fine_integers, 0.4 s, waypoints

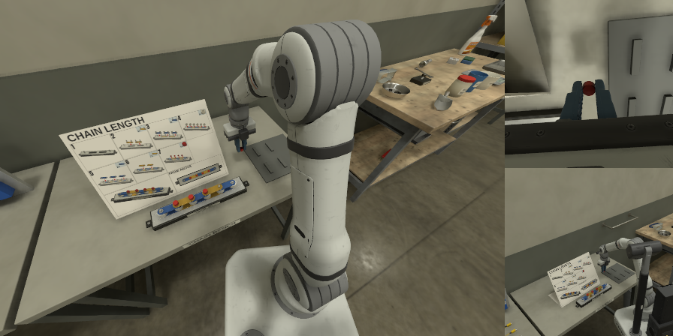R 523 146 945, 1 0 -100, 38 -92 1, 16. Base. Camera 0 143 1434, 64 -5 -77, -8 -100 0
52259,14585,94488,30755,6092,152,1578,0,0,0

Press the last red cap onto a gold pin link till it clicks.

40000,21743,95555,30780,6106,31,871,-3,4,-1
